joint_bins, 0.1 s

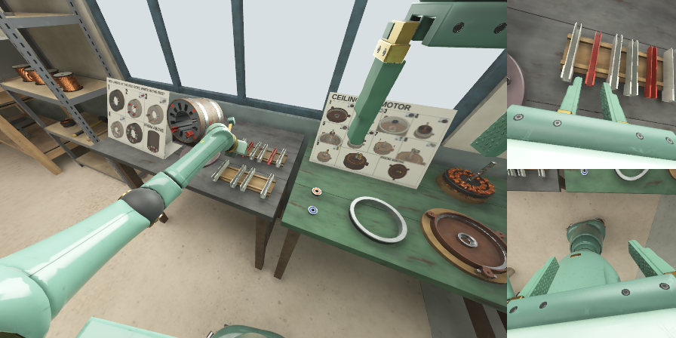R joints 137 35 -80 111 -97 135 -145, 324 -128 437, 0 0 -100, 0 -100 0, 110. L joints 59 14 -38 62 48 -69 31, 728 162 63, 64 -16 -75, -25 -97 0, 30. Torso joints 311. Base. Camera 157 13 530, 70 12 -70, 16 -99 0

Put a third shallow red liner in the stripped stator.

128 128 128 128 128 128 128 255 128 128 128 127 128 128 128 70 128 128 128 128
